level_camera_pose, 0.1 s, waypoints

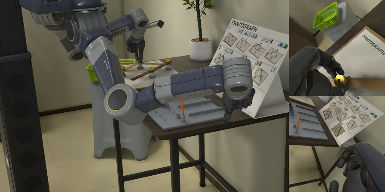R 203 495 1233, -8 95 30, 33 -26 91, 16, tips 18 25 107, 17 69 107, 6 43 74, -10 40 66, -22 39 60. L -55 563 2164, 0 100 0, 23 0 -97, 17, tips 15 -30 124, 24 -60 126, 6 -62 126, -10 -40 61, -21 -40 55. Base. Camera 629, -2 33 94, 100 6 0
R551624558492595530533474591016t500500500i500500500m500500500r500500500l500500500 L486641791500600500523500403017t500500500i500500500m500500500r500500500l500500500 B500500500

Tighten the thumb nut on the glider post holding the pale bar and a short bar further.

Rt500499500i500500501r500500498l500501499 L486641791500600500473500404001t502477492i497513495m499511494r500499496l500500499 B500500501
